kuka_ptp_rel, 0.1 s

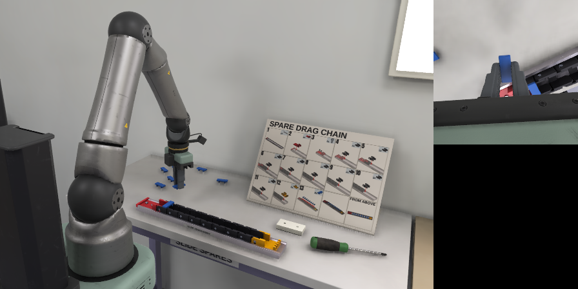R joints -13 23 -4 121 2 36 34, 463 72 74, 0 0 -100, -44 -90 0, 15. Torso joints 531. Base. Camera -469 -567 603, 83 45 -32, 48 -88 2

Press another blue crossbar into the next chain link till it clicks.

PTP_REL {A1 1.83, A2 -1.03, A3 1.18, A4 1.77, A5 0.07, A6 -0.57, A7 -4.50}
GRIP(0.4)
